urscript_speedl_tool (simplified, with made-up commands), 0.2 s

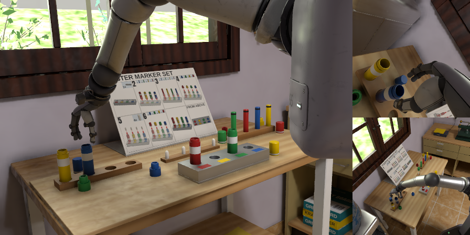R -257 235 889, 0 100 1, -79 0 61, 50, tips 13 8 105, 20 71 105, 6 71 105, -8 34 55. Base. Camera 365, -1 21 98, 100 4 0

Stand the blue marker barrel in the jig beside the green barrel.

speedl(in_tool([0.002, -0.002, 0.002, 0.00, 0.00, 0.00]), a=5)
rq_move(96)
set_thumb([0.000, 0.000, 0.000])
set_index([0.000, 0.000, 0.000])
set_middle([0.000, 0.000, 0.000])
set_ring([0.000, 0.000, 0.000])
set_base([0.000, 0.000, 0.00])
